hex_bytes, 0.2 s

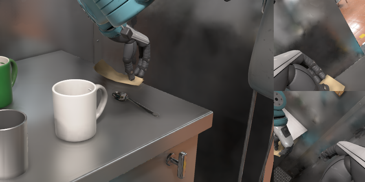R 170 184 1020, 0 100 0, -70 0 71, 96, tips 15 -12 123, 21 106 124, 4 106 125. L 7 383 990, 3 100 3, -66 4 -75, 13, tips 15 -33 125, 21 -61 125, 4 -61 125. Camera 400, 1 40 92, 100 -2 0

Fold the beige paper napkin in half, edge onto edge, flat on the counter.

8008008008008008000008008008008008008008008008007FE7F980D78B7F37FEDD5800800800800800800800800800
